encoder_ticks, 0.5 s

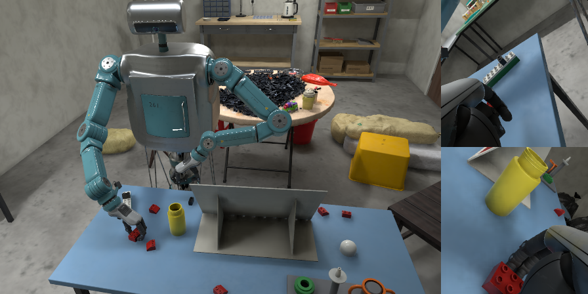R joints 53 7 -58 51 72 -53 -53, 529 -9 15, 0 0 -100, 24 97 0, 28, tips 16 24 125, 24 67 126, 6 67 126. L joints 38 56 -82 133 27 -47 21, 268 110 63, 0 0 -100, -45 89 0, 27, tips 16 -18 106, 16 -76 108, 6 -44 75. Torso joints 339. Base. Camera 1246 475 859, -84 -18 -52, -19 98 -3
2650,2133,1384,2627,2871,1444,1446,28,16,24,125,24,67,126,6,67,126,2481,2684,1113,3562,2352,1510,2284,27,16,-18,106,16,-76,108,6,-44,75,339,0,0,2048

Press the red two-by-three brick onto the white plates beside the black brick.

2633,2223,1382,2799,2884,1370,1461,12,17,45,118,23,57,122,6,57,122,2481,2683,1113,3563,2351,1509,2285,27,16,-18,106,16,-76,108,6,-44,75,339,0,0,2048
